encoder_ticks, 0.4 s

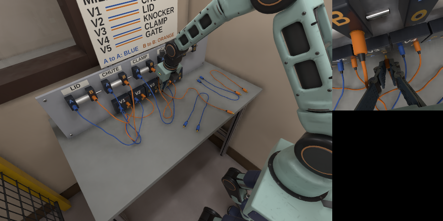R joints 13 35 4 99 -5 22 4, 647 -107 879, 40 -7 -91, -17 -99 0, 12. Torso joints 303. Camera 179 384 1420, 46 -51 -72, -77 -64 -4
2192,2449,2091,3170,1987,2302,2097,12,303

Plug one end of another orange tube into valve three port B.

2187,2457,2088,3165,1986,2297,2100,0,303
